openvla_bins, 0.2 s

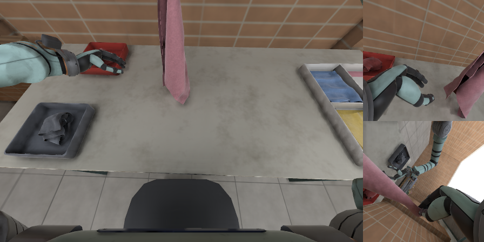R -33 -311 202, -61 -50 61, -77 57 -30, 0, tips 8 39 102, 15 45 105, 4 43 105. L -201 -178 405, 86 23 46, 9 81 -58, 27, tips 13 -20 104, 18 -60 105, 3 -60 105. Base. Head 0 49. Camera 451, 0 -46 -89

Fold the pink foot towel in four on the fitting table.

128 128 128 128 128 128 0 128 128 128 128 128 128 128 128 128 142 136 145 124 130 117 85 128 130 128 128 127 128 128 129 128 128 128 128 128 128
